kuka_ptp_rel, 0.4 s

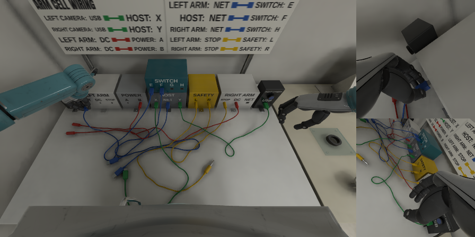R joints 83 95 -86 121 106 -50 -33, 370 -359 173, 0 0 -100, 64 77 0, 28, tips 16 25 124, 24 68 125, 7 69 125. L joints 67 49 -76 84 39 -97 130, 528 424 56, 14 0 -99, 4 -100 1, 10, tips 14 -30 125, 25 -54 126, 7 -56 126. Torso joints 353. Base. Head 0 55. Camera 125 0 547, 57 0 -82, 0 -100 0

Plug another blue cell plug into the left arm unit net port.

R: PTP_REL {A1 -0.01, A2 -0.04, A3 0.00, A4 -0.06, A5 0.01, A6 -0.01, A7 -0.02}
R: GRIP(27.4)
L: PTP_REL {A1 -0.35, A2 0.74, A3 0.08, A4 1.43, A5 0.06, A6 -0.51, A7 0.42}
L: GRIP(0.0)
L: SET_index({index_x -0.5, index_y 0.0, index_z -0.6})
L: SET_middle({middle_x 0.5, middle_y -1.1, middle_z 0.1})
